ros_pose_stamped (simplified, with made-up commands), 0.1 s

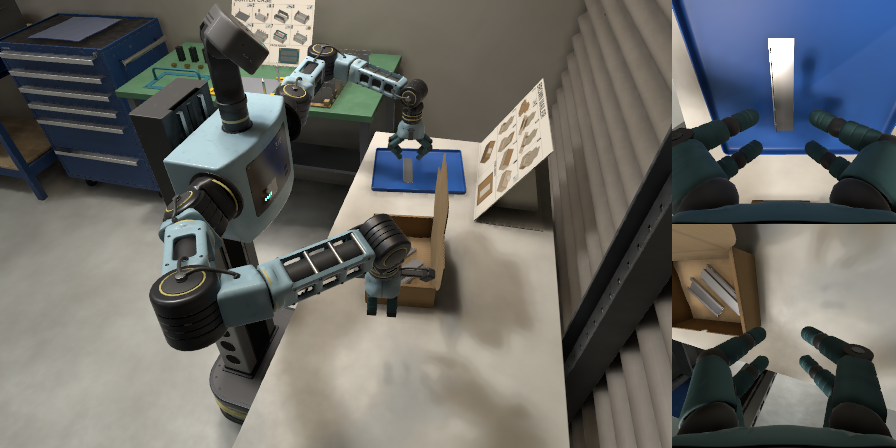R 434 -190 978, -5 26 -97, 18 -95 -26, 36, tips 18 -26 131, 19 26 131, -19 26 131, -19 -26 131. L 356 473 871, 0 -1 -100, 99 17 0, 45, tips 19 30 114, 19 -30 114, -19 -30 114, -19 30 114. Base. Camera 559 -737 1687, -27 69 -67, 95 32 -6
right_pose: {position: {x: 0.4337, y: -0.1900, z: 0.9780}, orientation: {x: -0.987, y: -0.092, z: 0.014, w: 0.130}}
right_gripper: {position: 0.0356}
right_thumb: {thumb_x: 0.0182, thumb_y: -0.0262, thumb_z: 0.1312}
right_index: {index_x: 0.0186, index_y: 0.0256, index_z: 0.1310}
right_middle: {middle_x: -0.0186, middle_y: 0.0258, middle_z: 0.1311}
right_ring: {ring_x: -0.0186, ring_y: -0.0260, ring_z: 0.1308}
left_pose: {position: {x: 0.3563, y: 0.4730, z: 0.8709}, orientation: {x: 0.644, y: 0.765, z: -0.005, w: 0.002}}
left_gripper: {position: 0.0445}
left_thumb: {thumb_x: 0.0186, thumb_y: 0.0302, thumb_z: 0.1141}
left_index: {index_x: 0.0186, index_y: -0.0305, index_z: 0.1144}
left_middle: {middle_x: -0.0186, middle_y: -0.0301, middle_z: 0.1140}
left_ring: {ring_x: -0.0186, ring_y: 0.0299, ring_z: 0.1139}
base: {forward: 0.0000, left: 0.0000, turn_left: 0.000}

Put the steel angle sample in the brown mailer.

right_pose: {position: {x: 0.4338, y: -0.1901, z: 0.9780}, orientation: {x: -0.987, y: -0.092, z: 0.014, w: 0.131}}
right_gripper: {position: 0.0352}
right_middle: {middle_x: -0.0186, middle_y: 0.0261, middle_z: 0.1310}
right_ring: {ring_x: -0.0186, ring_y: -0.0256, ring_z: 0.1309}
left_pose: {position: {x: 0.3543, y: 0.4874, z: 0.8617}, orientation: {x: 0.626, y: 0.780, z: -0.001, w: 0.001}}
left_gripper: {position: 0.0446}
left_thumb: {thumb_x: 0.0186, thumb_y: 0.0306, thumb_z: 0.1142}
left_index: {index_x: 0.0186, index_y: -0.0310, index_z: 0.1139}
left_middle: {middle_x: -0.0186, middle_y: -0.0310, middle_z: 0.1142}
left_ring: {ring_x: -0.0186, ring_y: 0.0304, ring_z: 0.1140}
base: {forward: -0.0001, left: -0.0001, turn_left: 0.000}
